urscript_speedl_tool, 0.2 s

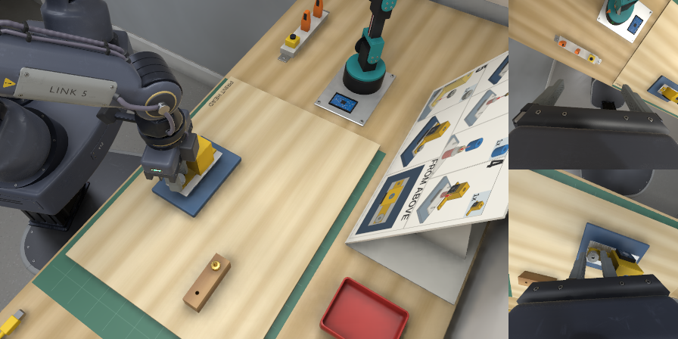R -147 632 399, -1 100 0, 17 0 99, 26. L 59 438 786, 0 100 0, -19 0 -98, 110. Base. Camera 1459, -2 84 55, 100 2 0

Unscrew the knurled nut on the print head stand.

speedl(in_tool([0.002, 0.002, -0.001, 0.00, 0.01, 2.09]), a=5) # right
rq_move(194) # right
speedl(in_tool([0.000, 0.000, 0.000, 0.00, 0.00, 0.00]), a=5) # left
rq_move(0) # left
set_base([0.000, 0.000, 0.00])
